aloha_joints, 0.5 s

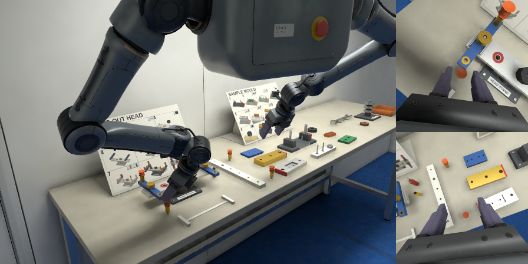R joints 4 76 -56 130 -8 -52 -92, 341 -305 195, 53 0 -85, 0 -100 0, 66. L joints 23 35 -86 107 -30 -93 -26, 282 164 80, 40 36 -84, 67 -75 0, 41. Torso joints 670. Base. Camera -585 478 618, 85 -42 -33, -45 -89 -3
[0.400, 0.608, -1.503, 1.861, -0.517, -1.632, -0.459, 0.44, 0.066, 1.326, -0.986, 2.271, -0.134, -0.912, -1.600, 0.70, 0.670, 0.000, 0.000, 0.000]

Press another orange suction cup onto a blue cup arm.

[0.430, 0.595, -1.544, 1.812, -0.514, -1.589, -0.434, 0.44, 0.066, 1.327, -0.986, 2.271, -0.134, -0.911, -1.599, 0.70, 0.669, 0.000, 0.000, 0.000]
